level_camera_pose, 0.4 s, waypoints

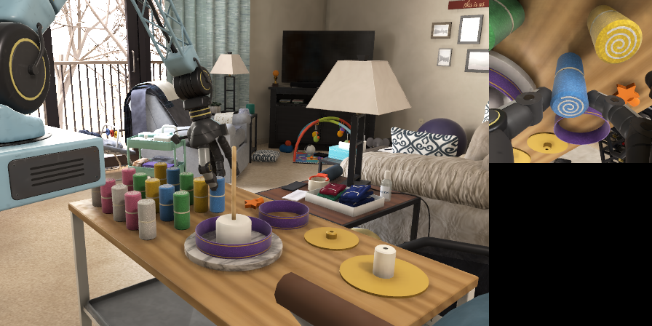R -76 356 1230, 24 97 -7, 25 0 97, 38, tips 0 -33 175, 30 95 177, 0 28 178, -30 95 176. Camera 473, 0 24 97, 100 -1 0
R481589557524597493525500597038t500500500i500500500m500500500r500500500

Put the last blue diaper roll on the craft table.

R481592557524597494525500597023t500510497m500485495
